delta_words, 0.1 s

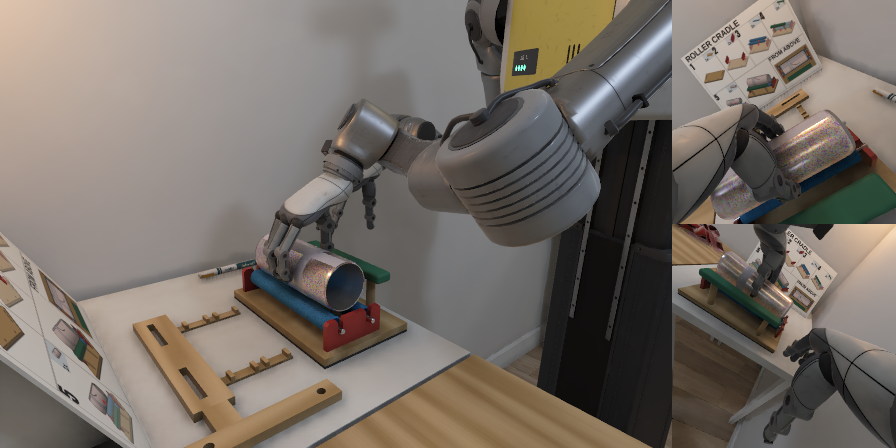R 34 270 894, -8 100 -6, -81 -10 -57, 104, tips 9 -10 133, 25 112 135, 7 113 135, -11 113 131. L -53 257 654, -2 100 10, 78 -4 62, 69, tips 12 -10 134, 25 -95 135, 7 -95 135, -11 -95 131. Base. Camera 351, 0 28 96, 100 -1 0

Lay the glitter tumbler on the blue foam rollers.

R right 0 L up 2 tipaway 2 tipright 3 close 15t502467495i499519499m500511499r500505500 B500500500
